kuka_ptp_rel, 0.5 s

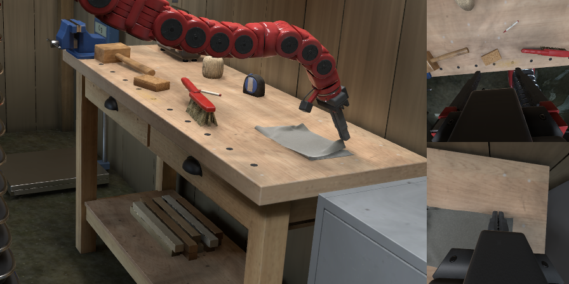R joints 13 22 0 7 8 -21 -17, 817 -286 41, 50 2 -87, 4 -100 0, 1. L joints 72 37 -30 5 21 -40 -3, 609 379 302, 0 0 -100, 0 -100 0, 80. Torso joints 774. Camera -335 -1637 595, 47 82 -32, 88 -47 7

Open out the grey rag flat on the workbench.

R: PTP_REL {A1 -0.41, A2 -3.61, A3 1.14, A4 10.48, A5 -0.90, A6 -11.26, A7 6.72}
R: GRIP(0.0)
